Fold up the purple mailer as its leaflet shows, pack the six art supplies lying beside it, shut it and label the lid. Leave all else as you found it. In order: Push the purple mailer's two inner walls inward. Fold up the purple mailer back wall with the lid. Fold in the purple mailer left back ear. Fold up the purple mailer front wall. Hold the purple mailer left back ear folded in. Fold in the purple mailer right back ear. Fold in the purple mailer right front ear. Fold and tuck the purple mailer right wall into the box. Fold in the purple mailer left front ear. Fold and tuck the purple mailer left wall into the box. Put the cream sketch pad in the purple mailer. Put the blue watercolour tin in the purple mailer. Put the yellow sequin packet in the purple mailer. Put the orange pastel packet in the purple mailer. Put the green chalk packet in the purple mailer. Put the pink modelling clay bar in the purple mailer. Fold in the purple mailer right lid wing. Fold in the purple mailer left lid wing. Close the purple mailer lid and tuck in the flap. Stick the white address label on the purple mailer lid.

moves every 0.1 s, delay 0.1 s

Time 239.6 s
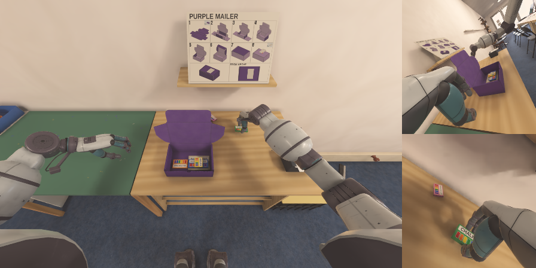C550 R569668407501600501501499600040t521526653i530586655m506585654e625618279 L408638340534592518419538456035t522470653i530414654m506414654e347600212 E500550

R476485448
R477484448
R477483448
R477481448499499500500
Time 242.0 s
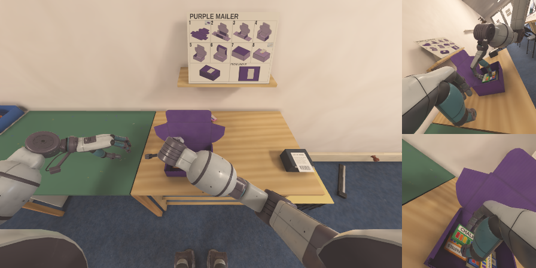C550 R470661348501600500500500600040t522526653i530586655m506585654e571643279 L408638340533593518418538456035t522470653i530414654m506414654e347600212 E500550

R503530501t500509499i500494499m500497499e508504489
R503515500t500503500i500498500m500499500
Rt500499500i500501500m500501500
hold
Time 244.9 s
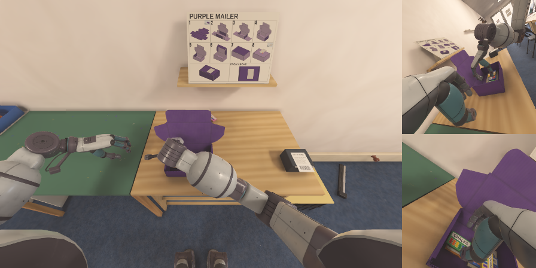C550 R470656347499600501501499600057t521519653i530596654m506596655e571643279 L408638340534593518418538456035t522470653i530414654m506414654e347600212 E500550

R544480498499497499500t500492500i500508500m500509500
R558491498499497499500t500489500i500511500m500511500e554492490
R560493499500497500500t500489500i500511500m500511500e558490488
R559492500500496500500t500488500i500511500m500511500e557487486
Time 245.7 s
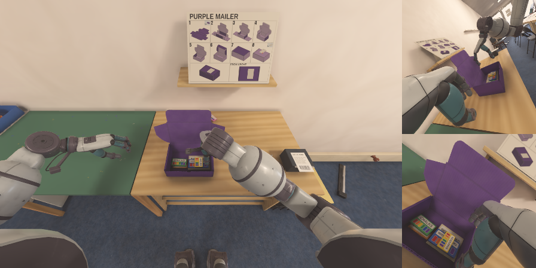C550 R510644346500600500492500600105t521495653i530621654m506620655e606635273 L408638340534592518419538456035t522470653i530414654m506414654e347600212 E500550

R558493499500496500500
R557492500500497500500
R555491503500497500500e551466478
R549494515499495500500e544465485
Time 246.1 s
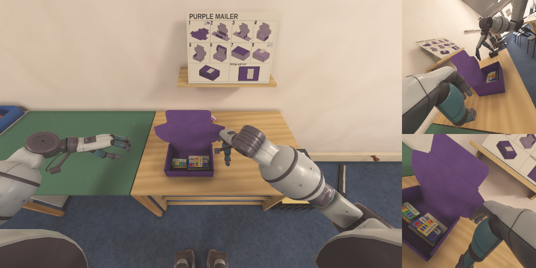C550 R533641346500600500487499599119t521488652i530628654m506628655e627625263 L408638340534592518419538456035t522470653i530414654m506414654e347600212 E500550

R542500528499493500500e533468494
R528505543500491500500
R515510551500490500500
R505511556500489500500
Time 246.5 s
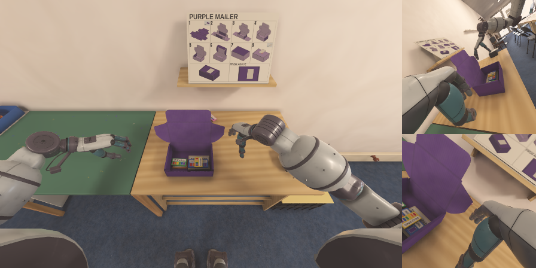C550 R548642359500600500476500597119t521488652i530628654m506628655e641613260 L408638340533593518418538456035t522470653i530414654m506414654e347600213 E500550

R501511557500490500500
R501513557501490500500
R501513557501490501500
R501513557501490501500
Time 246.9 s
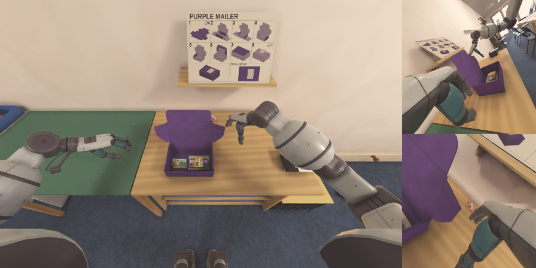C550 R549646381501600499462501592119t521488652i530628654m506628655e636612272 L408638340533593518418538456035t522470653i530414654m506414654e347600213 E500550

R499513557501490500500
R498514557501490500500
R496513557502491500500
R490515554504492500500
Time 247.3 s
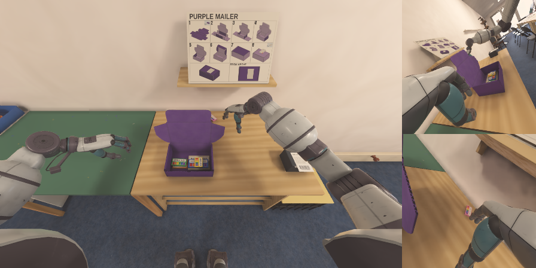C550 R549652407500600499448501586119t521488652i530628654m506628655e624611290 L408638340533593518418538456035t522470653i530414654m506414654e347600213 E500550

R482517550506493500500
R474520545509495499500
R468521542511497499500
R463521539512498499500
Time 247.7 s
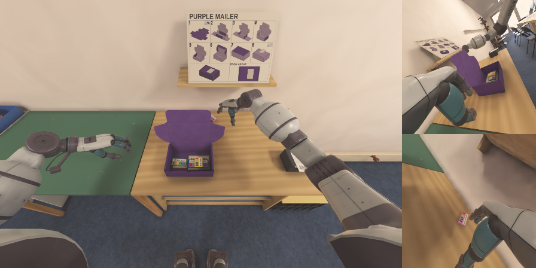C550 R542658424500600507442494581119t521488652i530628654m506628655e613611299 L408638340533593518418538456035t522470653i530414654m506414654e347600213 E500550

R461520537513498500500
R459520536513498499500
R461520533512498499500
R473513522509499499500
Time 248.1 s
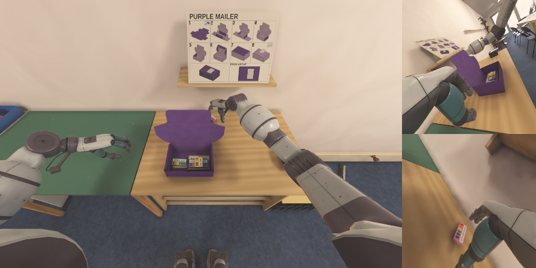C550 R527666440500598522440482578119t521488652i530628654m506628655e598614306 L408638340533593518418538456035t522470653i530414654m506414654e347600213 E500550

R488506508
hold
hold
hold
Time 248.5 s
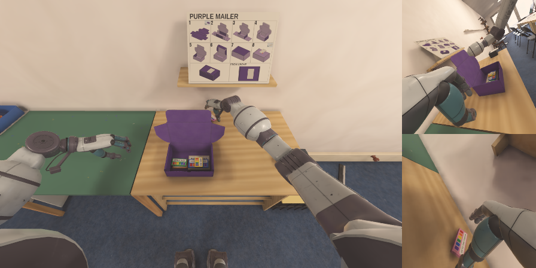C550 R523668444500596527439478577119t521488652i530628654m506628655e591615309 L408638340533593518418538456035t522470653i530414654m506414654e347600213 E500550

hold
hold
R498501501
hold
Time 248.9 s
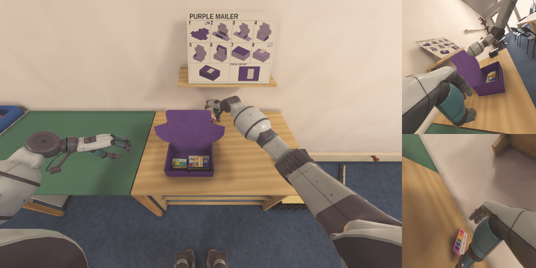C550 R523668444500596528439478576119t521488652i530628654m506628655e591616309 L408638340533593518418538456035t522470653i530414654m506414654e347600213 E500550

hold
hold
hold
R501506501492500500500
R502512502485500500500
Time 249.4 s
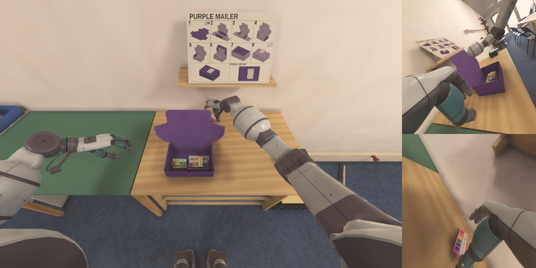C550 R522669444500596527439478577119t521488652i530628654m506628655e590616309 L408638340533593518418538456035t522470653i530414654m506414654e347600213 E500550

R502514504481500501500
R501516503481500501500
R501516502487500500500
R500514501
